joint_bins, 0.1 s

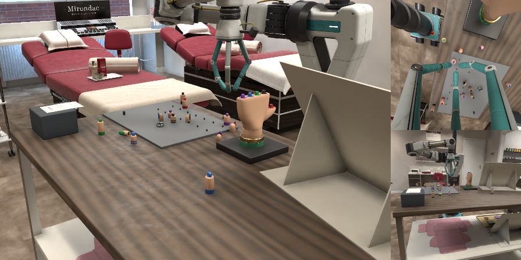R joints 104 51 -79 128 -76 100 -83, 350 -136 991, 1 0 -100, 95 -32 0, 20, tips 0 -19 198, 13 7 198, -13 7 197. Torso joints 281. Base. Camera 1196 757 1285, -59 -74 -33, -78 63 -2

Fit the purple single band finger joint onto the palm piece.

124 130 127 131 124 127 117 50 128 128 128 128 128 128 128 128 128 128 128 128 128
